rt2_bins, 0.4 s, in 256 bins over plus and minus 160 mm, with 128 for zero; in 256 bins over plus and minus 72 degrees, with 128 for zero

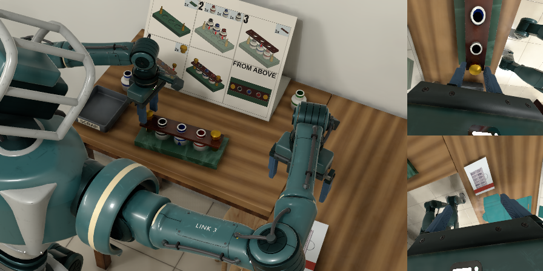R 361 -448 242, 0 0 -100, 0 -100 0, 110. L 472 28 90, -1 0 -100, -100 -2 1, 41. Base. Camera -505 -719 1412, 56 33 -76, 53 -85 2

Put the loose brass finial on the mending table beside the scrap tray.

0 128 128 128 128 128 128 0 128 128 128 128 128 128 175 128 128 128
